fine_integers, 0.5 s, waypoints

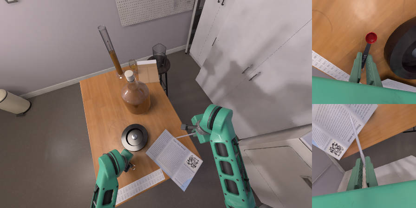R 330 -230 1086, 0 0 -100, 100 2 0, 10. L 274 146 977, 0 0 -100, 70 -71 0, 13. Base. Head -12 64. Camera 260 -13 1671, 43 -9 -90, -21 -98 0
33041,-22978,108592,22030,22381,-23,982,27431,14609,97741,29062,11916,-55,1271,0,0,0,-2109,11181

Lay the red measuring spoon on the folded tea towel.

33013,-22877,108709,22063,22393,22,755,30433,19080,106741,29188,11719,5,1041,1,-27,1,-2101,11181
